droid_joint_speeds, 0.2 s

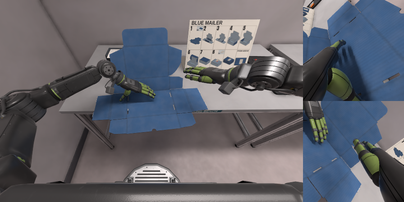R joints 125 72 -123 131 -110 43 -140, 431 -206 958, 15 9 -98, 86 49 18, 29, tips 55 104 74, 27 144 97, 4 153 102, -18 145 97, -40 121 88. L joints 70 39 -75 93 94 -64 -36, 478 87 829, -1 4 -100, -11 99 4, 96, tips 17 31 114, 27 -143 96, 4 -153 102, -18 -145 98, -39 -125 84. Torso joints 345. Base. Head 0 52. Camera 97 -1 1306, 61 0 -79, 0 -100 0

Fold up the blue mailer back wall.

[0.06, 0.08, 0.01, -0.09, 0.32, -0.02, -0.43, 0.69, 0.000, 0.000, 0.000, 0.000, 0.000, 0.000, 0.000, 0.000, 0.000, 0.000, 0.000, 0.000, 0.000, 0.000, 0.000, -0.06, -0.03, -0.02, -0.04, -0.04, 0.05, -0.03, 0.00, 0.000, 0.000, 0.000, 0.000, 0.000, 0.000, 0.000, 0.000, 0.000, 0.000, 0.000, 0.000, 0.000, 0.000, 0.000, 0.000, 0.000, 0.000, 0.00, 0.00, 0.00]
